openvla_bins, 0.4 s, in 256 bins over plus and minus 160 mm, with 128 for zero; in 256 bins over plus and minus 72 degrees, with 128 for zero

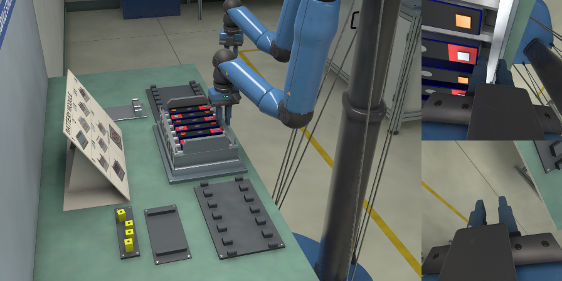R 85 -338 2011, 0 85 53, -98 -10 16, 24. L 43 -65 1636, 0 85 53, 97 -13 21, 19. Base. Camera 895, 0 -85 -53

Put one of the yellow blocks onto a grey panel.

128 128 128 128 128 128 64 124 112 111 128 125 126 52 128 128 128
